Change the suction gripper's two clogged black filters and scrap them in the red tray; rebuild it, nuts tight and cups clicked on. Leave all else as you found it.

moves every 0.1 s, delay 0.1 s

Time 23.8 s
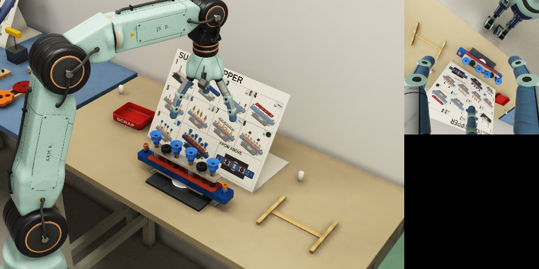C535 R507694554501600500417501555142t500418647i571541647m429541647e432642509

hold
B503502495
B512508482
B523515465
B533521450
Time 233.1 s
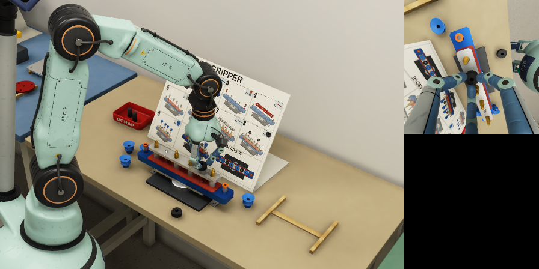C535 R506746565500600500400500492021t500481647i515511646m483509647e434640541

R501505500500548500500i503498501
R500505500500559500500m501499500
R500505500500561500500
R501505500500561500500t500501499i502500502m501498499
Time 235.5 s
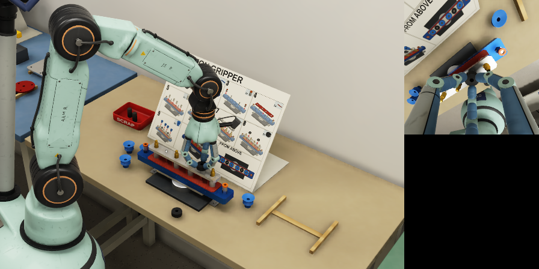C535 R506746564500600500463500407021t500481646i515508645m484511646e435640541

R501505500500557500500
R501504500500537500500
hold
hold
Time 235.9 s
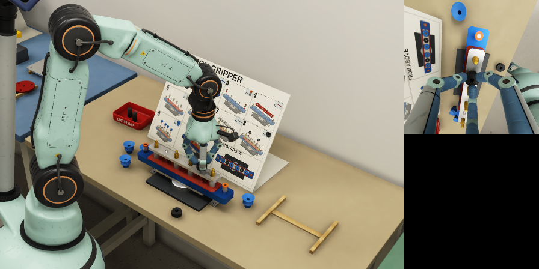C535 R506746565501600500414500449021t500482646i516508645m485511646e434640541

Ri495496498m506495497
Rt500503499i496497499m505496498
R501500499t500501500i499499500m502499500
R501496499500497501500t500499500i501500500m499501500
R501497500501476500500t500498500i502501500m498501500
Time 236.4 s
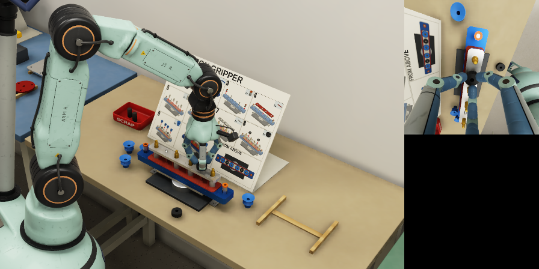C535 R506746565500600500414500449021t500482646i516508645m485511646e434640541

R500499500501454500500i501501500
R500499500500443500500t500497500i502502501m497500500
R500500500500440500500
R500500500501440500500i502502501
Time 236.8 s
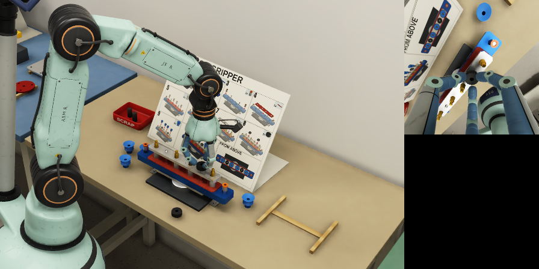C535 R506745564500600500456500410024t500480646i517509645m483512646e434640541

R500500500501440500500
R500500500501441500500m499500500
R500500500500441500500
R500500500500441500500
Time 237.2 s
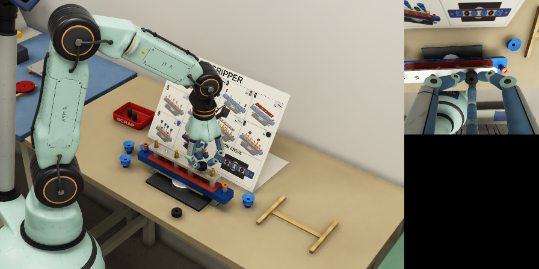C535 R506745565500600500543500410027t500478646i519510646m481512646e434640541

R500500500501440500500
R500500500501441500500
R500500500500440500500
R500500500500440500500
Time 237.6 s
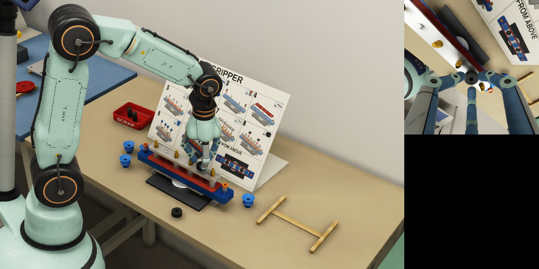C535 R506745565500600500597500477028t500478646i519510646m481512646e434640541

R500500500501441500500
R500500500501440500500
R500500500500440500500t500503500i497499500m503498500
R500500500500440500500t500508497i489494495m511493495
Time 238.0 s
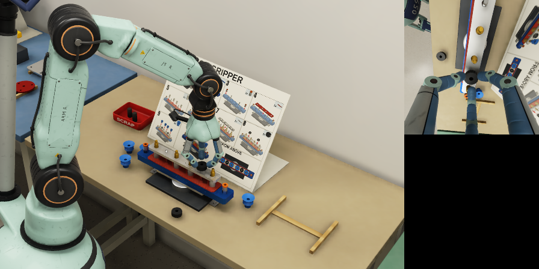C535 R506745565500600500579500562028t500478646i519510646m481512646e434640541

R500500500500441500500t500503500i498499500m503498500
R500500500500441500500t500510496i487493494m513492494
R500500500501441500500t500497501i503502502m497502502
R500500500501440500500t500507497i491495495m509494495
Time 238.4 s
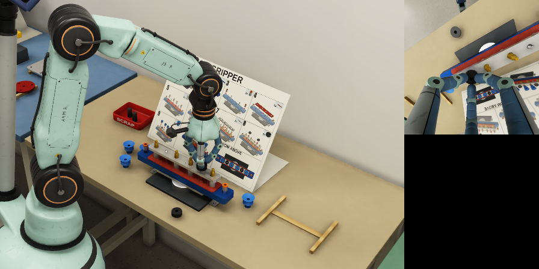C535 R506745564500600500500500600013t500484645i512507644m488507644e434640541

R500500500500440500500t500495503i507504504m493504504
R500500500500440500500
R500501500501441500500t500494503
R500502500501441500500
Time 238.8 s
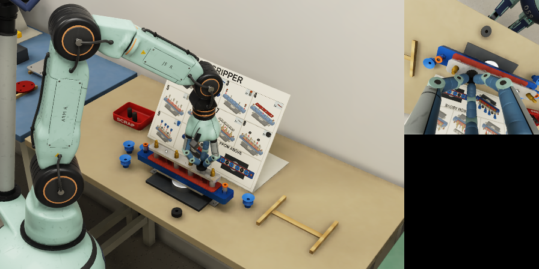C535 R506745565500600500415500553017t500483646i514508646m486508646e434640541

R500503500500444499500
R501506500500465499500i503500501
R500507500500491500500
R500507500500523500500
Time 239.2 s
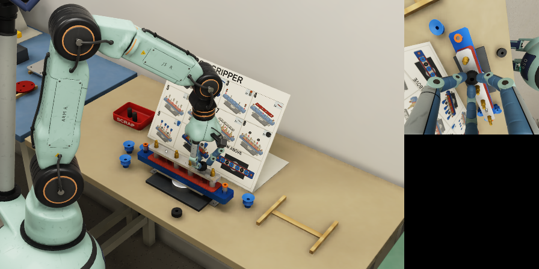C535 R506746565500600500400500493020t500481647i514511646m484508647e434640541

R501506500500548500500i503499502m500502500
R501506500500559500500i503500502
R501506500500562500500
R500506500499561500500m499500501
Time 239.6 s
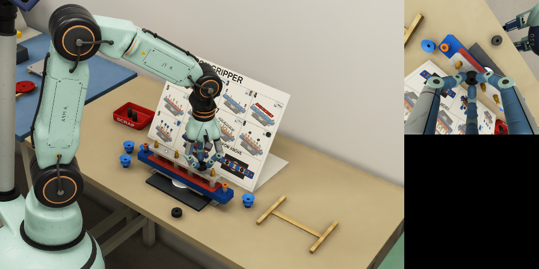C535 R506746565500600500412500547021t500481647i516508645m485510646e435640541

R500506500499560500500i503501503m498500501
R500506500500561500500t500501499i503502503
R500506500500562500500m498499501
R500506500500562500500t500502499
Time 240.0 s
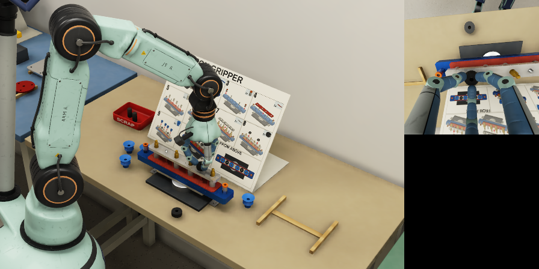C535 R506746565500600500481500598021t500480647i516507645m484510647e435640541

R500506500499562500500i503504504
R500506500499561500500m501500500
R500506500499561500500i504505504
R500506500499562500500t500503499
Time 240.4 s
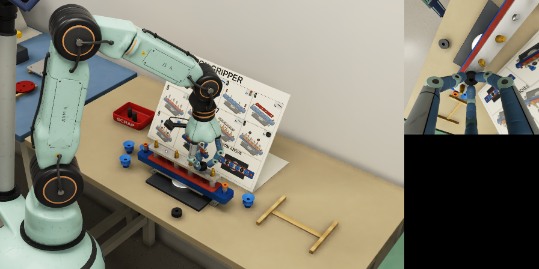C535 R506746565500600500573500568022t500480647i515507645m482509647e435640541

R500506500500561500500i505506504
R500506500500561500500m502500499
R500506500499560501500i506506505m503499499
R501504501499562501500i501501501m503499499
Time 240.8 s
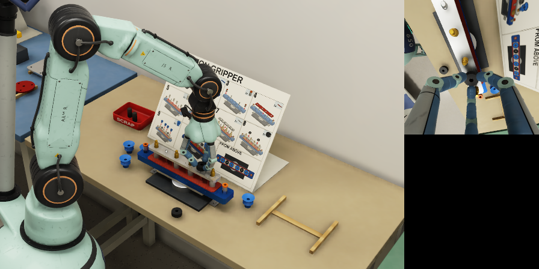C535 R506747564501600500600500496025t500481646i518511648m482510647e434640541

R501503501499562500500t500502500i498498498
R501503501499560499500i496496497m503498499
R502503500500561499500t500502501m504498499
R502503500500561500500m504497499
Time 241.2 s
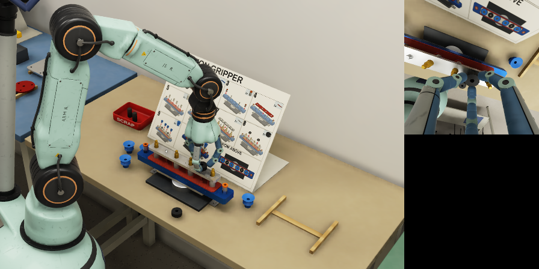C535 R505747565500600500559500419024t500482646i518512648m482511647e435640541

R501503500499562500500i497498498m504497498
R501503500499561500500i497497498m505497498
R501503500499561500500i497497498m505496498
R501502499499560500500t500503499
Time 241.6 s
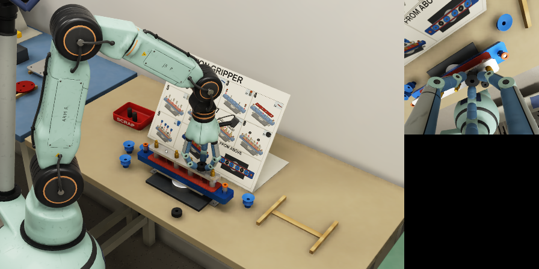C535 R506747565500600500473500404025t500481648i518510647m482511647e435640541

R500502499499556500500i496497498
R500502500500536500500t500503498m505495498
R500502500500514500500t500504498i495497498m506495498
hold
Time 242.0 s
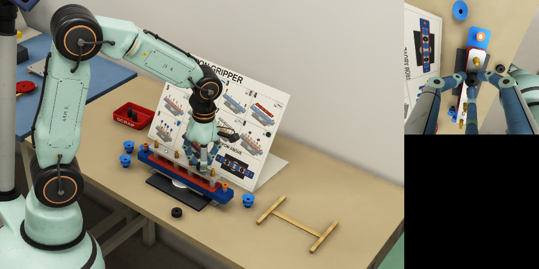C535 R506747565500600500415500447025t500480648i519510647m483511647e435640542

Ri494498497m505495497
R500501500t500501498i496499497m502497497
R500497500
R500494500500497500500t500500498i496500498
R500494500500478500500m502497499
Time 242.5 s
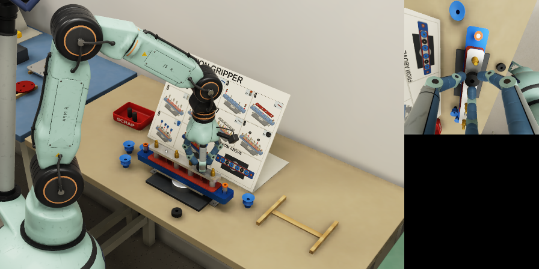C535 R506747565500600500414500449025t500479646i519510646m483510646e435640541

R500498500500457500500t500499500i499500500m499500500
R501500500501446500500t500498501i503501501m497502501
R501500500501445500500i504501502m497503502
R500500500500445500500
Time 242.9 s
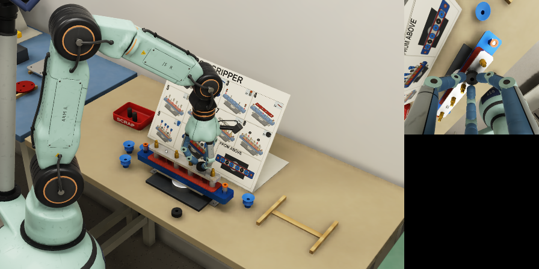C535 R506746565500600500453500412023t500479646i516510645m483508645e434640541

R500500500500445500500
R500500500501445500500
R500500500501445500500
R500500500501444500500
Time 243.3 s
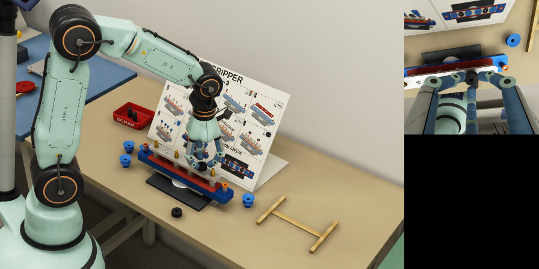C535 R506746565500600500533500406027t500478646i519511647m481511647e434640541

R500500500501444500500
R500500500500444500500
R500500500500444500500
R500500500501444500500
